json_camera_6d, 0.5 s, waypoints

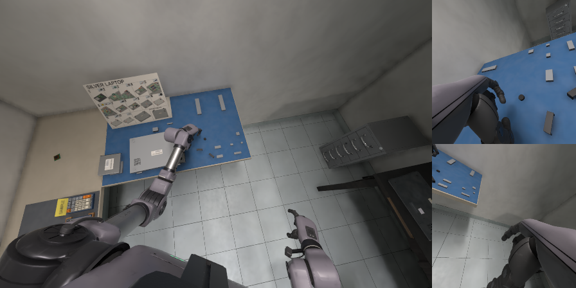R 336 354 647, 0 36 93, 32 -88 34, 56, tips 15 -2 124, 25 95 126, 5 44 74, -11 40 66, -27 38 60. L -135 -43 921, 1 36 93, -60 75 -28, 15, tips 15 -25 108, 23 -68 110, 5 -44 74, -11 -40 66, -27 -38 59. Base. Head 19 69. Camera 1710, 0 -36 -93
{"right": {"position": [0.336, 0.354, 0.647], "rotation": [-0.946, -0.300, 0.120, 0.323, -0.882, 0.343], "gripper": 0.056, "thumb": [0.015, -0.002, 0.124], "index": [0.025, 0.095, 0.126], "middle": [0.005, 0.044, 0.074], "ring": [-0.011, 0.040, 0.066], "little": [-0.027, 0.038, 0.060]}, "left": {"position": [-0.135, -0.043, 0.921], "rotation": [0.803, 0.555, -0.217, -0.596, 0.751, -0.283], "gripper": 0.015, "thumb": [0.015, -0.025, 0.108], "index": [0.023, -0.068, 0.110], "middle": [0.005, -0.044, 0.074], "ring": [-0.011, -0.040, 0.066], "little": [-0.027, -0.038, 0.059]}, "base": [0.000, 0.000, 0.000], "head": [0.329, 1.199]}

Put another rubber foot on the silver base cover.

{"right": {"position": [0.336, 0.354, 0.648], "rotation": [-0.945, -0.307, 0.117, 0.328, -0.881, 0.341], "gripper": 0.055, "thumb": [0.014, -0.001, 0.124], "index": [0.025, 0.095, 0.126], "middle": [0.005, 0.044, 0.074], "ring": [-0.012, 0.040, 0.066], "little": [-0.027, 0.038, 0.059]}, "left": {"position": [-0.079, -0.050, 0.948], "rotation": [0.803, 0.556, -0.214, -0.596, 0.754, -0.278], "gripper": 0.016, "thumb": [0.015, -0.025, 0.108], "index": [0.023, -0.069, 0.110], "middle": [0.005, -0.044, 0.073], "ring": [-0.011, -0.040, 0.066], "little": [-0.027, -0.038, 0.058]}, "base": [0.000, 0.000, 0.000], "head": [0.329, 1.199]}
